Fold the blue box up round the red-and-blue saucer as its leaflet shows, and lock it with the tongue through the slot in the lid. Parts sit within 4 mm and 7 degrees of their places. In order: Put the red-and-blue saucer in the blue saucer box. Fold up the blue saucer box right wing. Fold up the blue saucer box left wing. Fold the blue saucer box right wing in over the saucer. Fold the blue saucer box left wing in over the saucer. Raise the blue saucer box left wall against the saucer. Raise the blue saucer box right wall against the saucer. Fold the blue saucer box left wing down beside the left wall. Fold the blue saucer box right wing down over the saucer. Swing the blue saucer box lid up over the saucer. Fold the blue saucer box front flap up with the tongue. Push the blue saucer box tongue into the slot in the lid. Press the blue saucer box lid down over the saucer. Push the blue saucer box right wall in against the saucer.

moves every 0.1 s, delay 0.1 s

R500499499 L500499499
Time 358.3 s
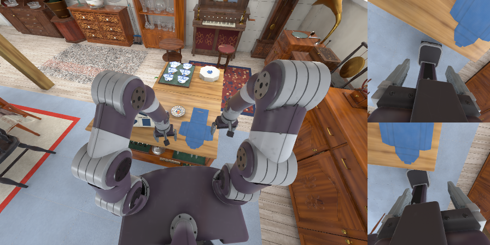C556 R547655331500600500600500507094e542540292 L469670327500600500600500507094e459550298

B502500495
R499499499 B508500481
B516500463
B523499448
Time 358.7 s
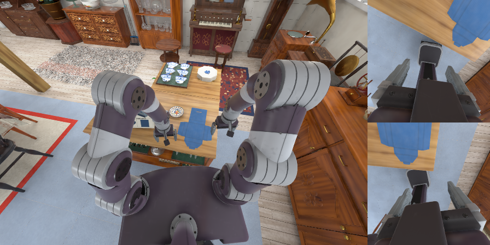C556 R547655332500600500600500507094e542541294 L469670328500600500600500507094e459550300

B527498438
B529498434
B527498436
B524499444
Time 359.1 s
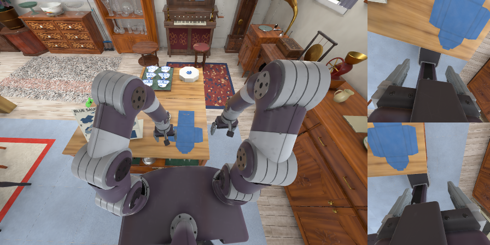C557 R547655331500600499600500507094e542540291 L469670327500600500600500507094e459550297

B518499457
L499499496 B510500476
hold
hold
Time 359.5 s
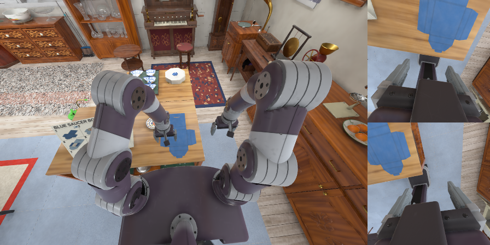C557 R547655330500600500600500507094e542540290 L468670326500600500600500507094e458550297

hold
hold
hold
hold
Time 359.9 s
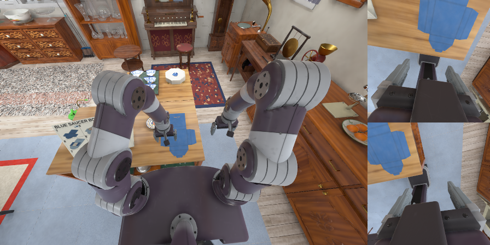C556 R547655331500600500600500507094e542541292 L469670327500600500600500507094e459550298

hold
hold
hold
R499501499 L499501499
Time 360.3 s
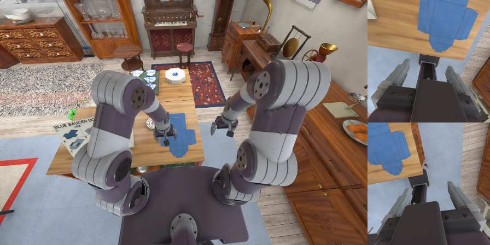C556 R547655331500600500600500507094e542540292 L469670327500600500600500507094e459550298

R500506500e500507501 L500506500e500507501
R500513500e500514499 L500513500e500514500
R500520499e500521500 L500520499e500521500
R499525498e500523503 L499525498e501524502
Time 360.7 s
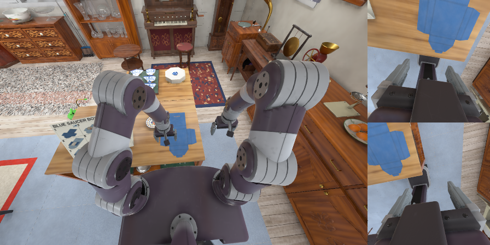C556 R547656331500600500600500507094e542541292 L469671327500600500600500507094e459551298

R499525498e500523503 L499525498e501525503
R499523498e500523502 L499524499e501523502
R500521499e500522500 L500521499e500522500
R500520498e500522500 L500520499e500522499
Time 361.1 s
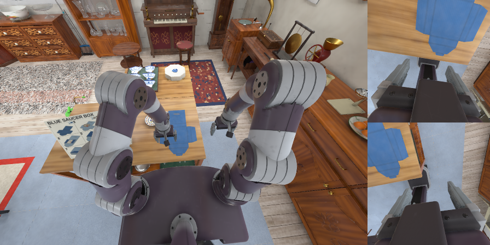C556 R547657331500600500600500507094e542541293 L469672327500600500600500507094e459551299

R500520499e500521499 L500519499e500521499
R499521499e500522500 L499521499e500522500
R499522499e500523501 L499522499e500523501
R499520499e500521499 L500521499e500522500
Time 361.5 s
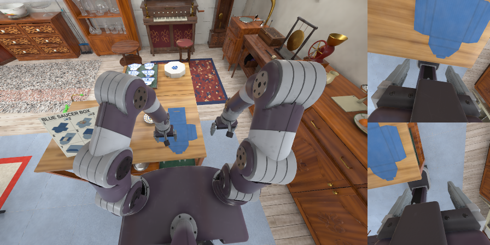C556 R547657331500600500600500507094e542541294 L469672328500600500600500507094e459551299

R500519499e500521499 L500520499e500521499
R500517498e500520497 L500517498e499519497
R500512498e500516495 L499511498e498514495
L499504499
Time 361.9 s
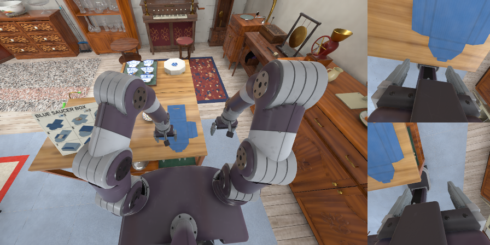C557 R547656331500600500600500507094e542541292 L469670327500600500600500507094e459550298

hold
hold
L500501499
hold
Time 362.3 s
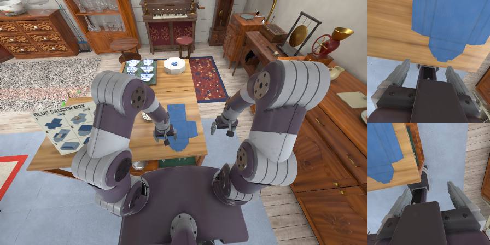C556 R547655331500600500600500507094e542541292 L469670327500600500600500507094e459550298

L499500500501499499500
L495502505503494498500
L491504509505489496500
L489504511506487494500
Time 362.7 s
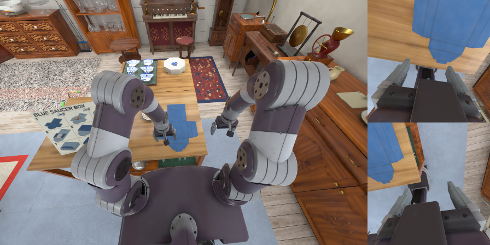C556 R547655331500600500600500507094e542541292 L467671330503600504599497515094e457551299

L488504512507487494500
L488504512507486495500
L488504511507486495500
L489503511507487495500
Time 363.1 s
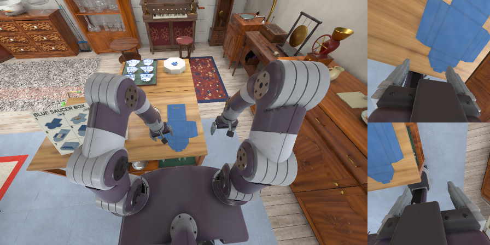C557 R547655331500600500600500507094e542541292 L462673335509599514593486534094e452553299

L489503511507487495500
L489504512507487495500
L488504512507486494500
L488503511507486494500
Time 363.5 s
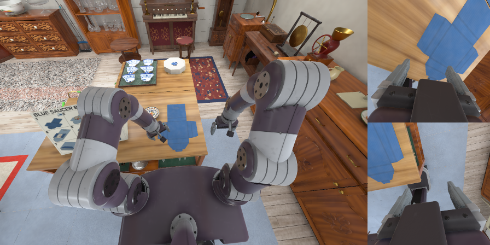C556 R547655331500600500600500507094e542541292 L458675341513596526583475549094e447559292

L488503510507487495500
L489503510507487495500
L489503511507487495500
Re501500500 L488503512506486495500e495516488
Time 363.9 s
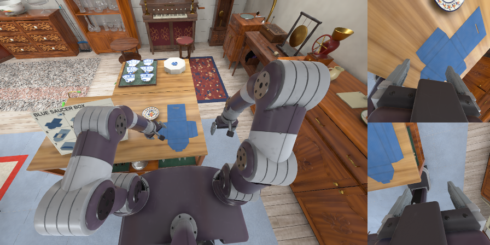C556 R547655331500600500600500507094e542541292 L453677345515592537570464561094e444567285

Re500500501 L487503513506486495500e495514493
L487503513507487494500
L487503512507487494500
L488503511507487495500e497509501
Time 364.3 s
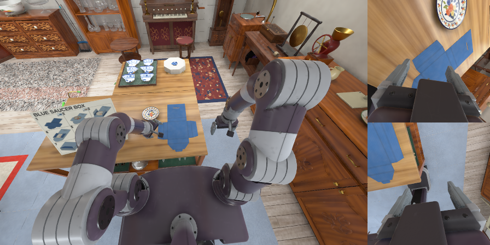C556 R547655331500600500600500507094e542540292 L448678351514587548554453570094e442572283

L488503511507486495500
L487503511507486495500
L486503511507487495500
L486502511507487495500
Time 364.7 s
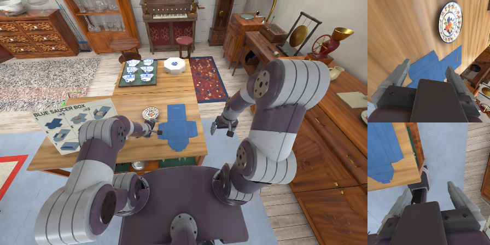C556 R547655331500600500600500507094e542540293 L442680356510581558536442574094e441575285

L486503511507486495500
L486504511507486495500
L487504511507486495500
L487503512507487495500
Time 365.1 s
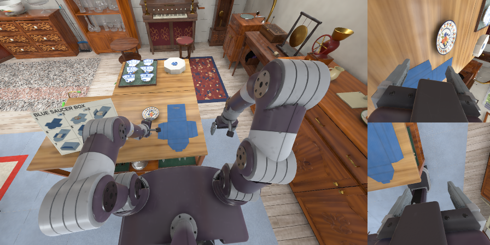C556 R547655331500600500600500507094e542540292 L437682361503574567516433573094e439579289

L487503511506489494500
L492501506503493496500
hold
L500499499
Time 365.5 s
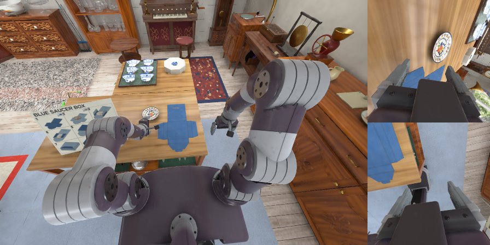C557 R547655331500600500600500507094e542540292 L433683364500571571504429571094e439581290

hold
hold
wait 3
L501499498
hold
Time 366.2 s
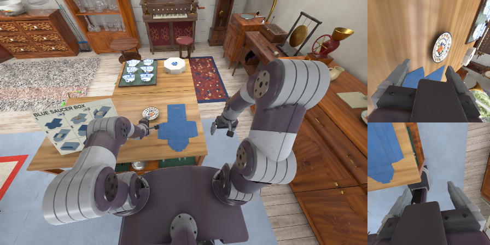C556 R547655331500600500600500507094e542540293 L433683364500571571505429571094e438581290

hold
L500496499501500500465
Re500500499 L500484500e500486500
Re500500498 L501470501500500500460e501473499
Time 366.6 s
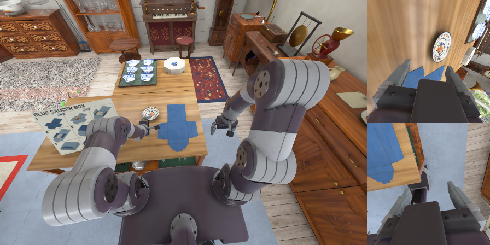C556 R547655331500600500600500507094e542540292 L433681364500570571505429570061e439579290

Re500500498 L501462501500500500463e501466496
L500464499
L499477498
L499490499
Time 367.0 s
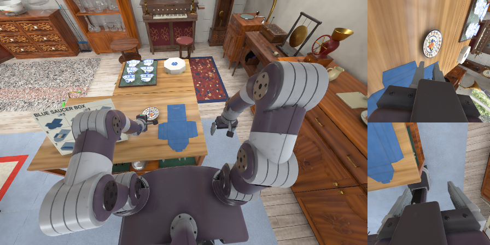C556 R547656331500600500600500507094e542541292 L433668364500570571505429570024e439569287

hold
hold
hold
hold
hold
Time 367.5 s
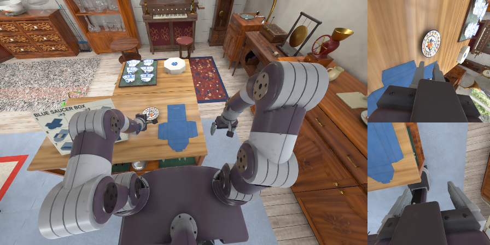C556 R547656331500600500600500507094e542541292 L433668364500570571505429570024e439568287

L502501497499501499500
L505504495497501498500
L507507492495502498500
L509510488492502497500e501500502
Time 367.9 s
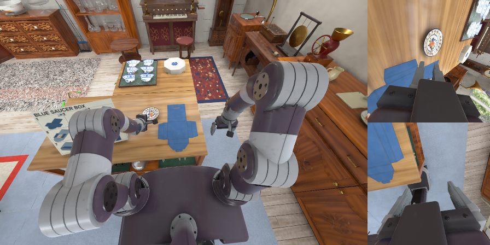C556 R547656331500600500600500507094e542541292 L435670363502573568504432573024e439568288

L509514484490502497500e501501501
L508515480488502498500e501501501
L505517477486501499500e501500503
L500517475485500501500e501500503
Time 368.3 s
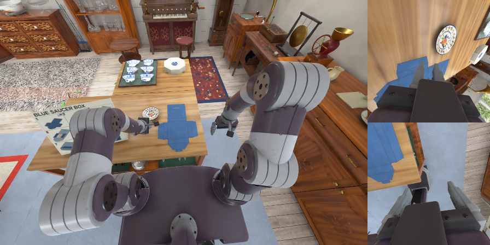C556 R547656331500600500600500507094e542541292 L438676355506583555504445583024e439568288

L493516475485499504500
L486513477486497508500
L480510480489496511500
L474505486493495514500e503503499
